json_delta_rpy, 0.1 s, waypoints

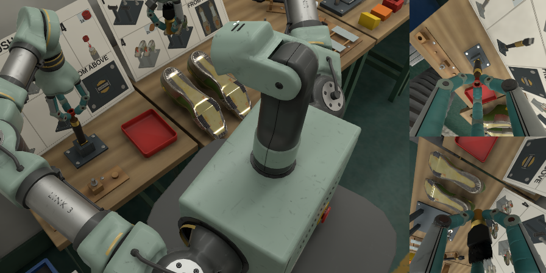R 495 -345 240, 0 0 -100, 96 -28 1, 21, tips 0 -16 147, 15 9 146, -18 10 147. L 556 -15 168, 0 0 -100, 97 -23 0, 13, tips 0 13 147, 13 -8 146, -14 -8 146. Base. Camera -93 349 895, 36 -51 -78, -83 -56 -1

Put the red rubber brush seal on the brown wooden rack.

{"right": {"position": {"x": 0.1, "y": 0.0, "z": 0.1}, "rotation": {"roll": 0.2, "pitch": 0.3, "yaw": 0.3}, "grip": 0.05, "thumb": {"thumb_x": -1.0, "thumb_y": 2.4, "thumb_z": -0.9}, "index": {"index_x": -6.2, "index_y": -1.0, "index_z": -2.1}, "middle": {"middle_x": 10.2, "middle_y": -4.5, "middle_z": -4.7}}, "left": {"position": {"x": 0.2, "y": 0.0, "z": 12.1}, "rotation": {"roll": 0.0, "pitch": 0.0, "yaw": -0.5}, "grip": 0.00, "thumb": {"thumb_x": 0.0, "thumb_y": -4.6, "thumb_z": -2.1}, "index": {"index_x": -5.4, "index_y": 3.3, "index_z": -2.1}, "middle": {"middle_x": 5.6, "middle_y": 3.6, "middle_z": -2.1}}, "base": {"forward": 0.4, "left": 0.2, "turn_left": 0.0}}
